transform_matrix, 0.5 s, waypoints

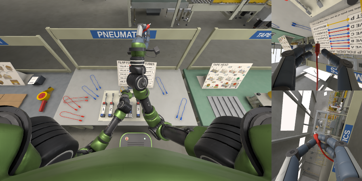R 538 -39 723, 95 -24 22, 14 -29 -95, 3, tips 0 -9 145, 12 12 147, -12 9 146. L 508 9 246, 69 -54 -49, 64 77 6, 24, tips 0 21 145, 12 -20 146, -12 -20 146. Base. Head 0 60. Camera 99 1 937, 50 0 -87, 0 -100 0
right matrix: -0.292 0.143 0.946 0.538 -0.927 -0.287 -0.243 -0.039 0.237 -0.947 0.216 0.723; gripper: 0.003; thumb: 0.000 -0.009 0.145; index: 0.012 0.012 0.147; middle: -0.012 0.009 0.146
left matrix: -0.339 0.641 0.689 0.508 0.353 0.765 -0.538 0.009 -0.872 0.060 -0.486 0.246; gripper: 0.024; thumb: 0.000 0.021 0.145; index: 0.012 -0.020 0.146; middle: -0.012 -0.020 0.146
base: 0.000 0.000 0.000
head: 0.002 1.046

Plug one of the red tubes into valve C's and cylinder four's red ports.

right matrix: -0.292 0.143 0.946 0.537 -0.927 -0.287 -0.243 -0.039 0.237 -0.947 0.216 0.723; gripper: 0.000; thumb: 0.000 0.006 0.137; index: 0.012 -0.003 0.141; middle: -0.012 -0.002 0.141
left matrix: -0.333 0.640 0.692 0.510 0.352 0.765 -0.538 0.009 -0.874 0.064 -0.481 0.246; gripper: 0.009; thumb: 0.000 0.014 0.145; index: 0.012 -0.010 0.147; middle: -0.012 -0.013 0.146
